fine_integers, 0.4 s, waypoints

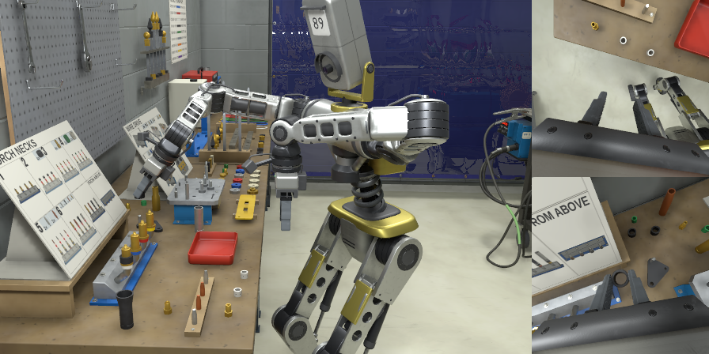R 586 -223 152, 45 -35 -82, -62 -79 0, 28. L 375 223 183, 0 0 -100, -46 -89 0, 47. Base. Camera 940 1171 618, -46 -84 -29, -88 47 1
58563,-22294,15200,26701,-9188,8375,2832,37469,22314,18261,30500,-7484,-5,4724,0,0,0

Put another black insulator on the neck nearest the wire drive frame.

58692,-13512,17050,27266,-8218,8600,1910,37476,22327,18269,30480,-7471,113,4724,-57,-5,5
